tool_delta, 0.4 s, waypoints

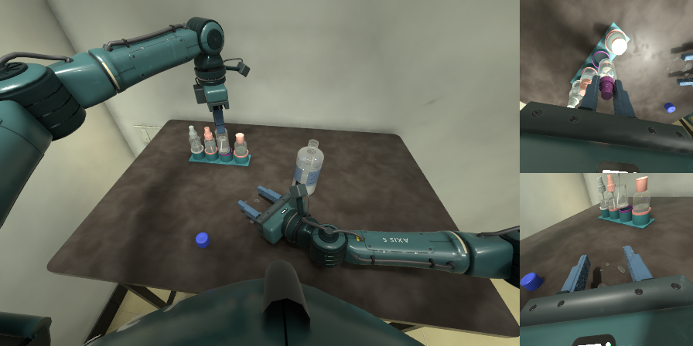R -18 406 316, -69 21 69, 71 0 70, 56. L -111 305 488, 0 100 0, 33 0 -94, 22. Base. Head 5 45. Camera 440, 0 71 71, 100 0 0

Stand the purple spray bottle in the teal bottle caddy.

R500500500 L506486505500500500478
